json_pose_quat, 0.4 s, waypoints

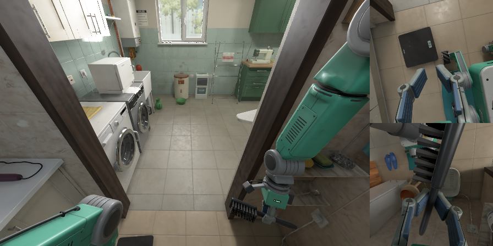R 311 -277 973, -31 4 -95, 89 -32 -31, 7. L 200 278 575, 37 0 -93, 0 -100 0, 20. Base. Head 0 35. Camera 128 -1 1498, 81 0 -58, 0 -100 0
{"right": {"position": [0.311, -0.277, 0.973], "rotation": [0.109, -0.806, -0.571, 0.115], "gripper": 0.007}, "left": {"position": [0.200, 0.278, 0.575], "rotation": [0.001, 0.982, 0.000, 0.190], "gripper": 0.020}, "base": [0.000, 0.000, 0.000], "head": [-0.002, 0.617]}

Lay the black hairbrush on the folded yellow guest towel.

{"right": {"position": [0.313, -0.277, 0.973], "rotation": [0.110, -0.805, -0.571, 0.116], "gripper": 0.000}, "left": {"position": [0.201, 0.278, 0.574], "rotation": [0.001, 0.982, 0.001, 0.189]}, "base": [0.055, 0.000, -0.003]}
